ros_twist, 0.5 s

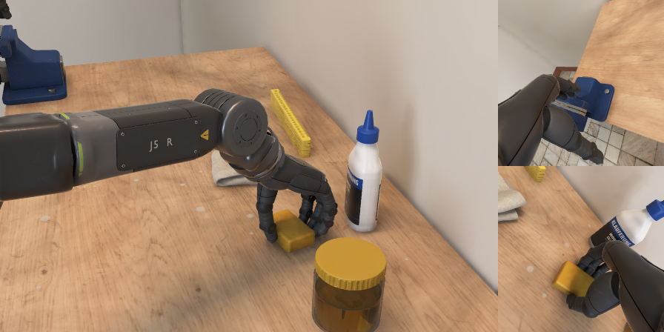R 408 -706 898, 0 0 -100, 89 -45 0, 39, tips 16 19 124, 21 74 125, 4 74 125, -13 73 122, -28 71 109. L 504 -20 1072, 0 0 -100, -100 0 0, 96, tips 15 12 123, 21 -106 124, 4 -106 125, -13 -107 122, -28 -104 102. Camera -242 -1012 1397, 76 43 -49, 49 -87 -1

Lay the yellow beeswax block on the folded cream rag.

right_twist: {linear: {x: 0.025, y: 0.032, z: 0.098}, angular: {x: 0.00, y: 0.00, z: -0.17}}
right_gripper: {position: 0.025}
right_thumb: {thumb_x: 0.000, thumb_y: 0.000, thumb_z: 0.000}
right_index: {index_x: -0.002, index_y: -0.005, index_z: -0.002}
right_middle: {middle_x: 0.002, middle_y: -0.004, middle_z: -0.002}
right_ring: {ring_x: 0.000, ring_y: 0.000, ring_z: 0.000}
right_little: {little_x: 0.000, little_y: -0.004, little_z: 0.000}
left_twist: {linear: {x: 0.000, y: 0.000, z: 0.000}, angular: {x: 0.00, y: 0.00, z: 0.00}}
left_gripper: {position: 0.096}
left_thumb: {thumb_x: 0.000, thumb_y: 0.000, thumb_z: 0.000}
left_index: {index_x: 0.000, index_y: 0.000, index_z: 0.000}
left_middle: {middle_x: 0.000, middle_y: 0.000, middle_z: 0.000}
left_ring: {ring_x: 0.000, ring_y: 0.000, ring_z: 0.000}
left_little: {little_x: 0.000, little_y: 0.000, little_z: 0.000}
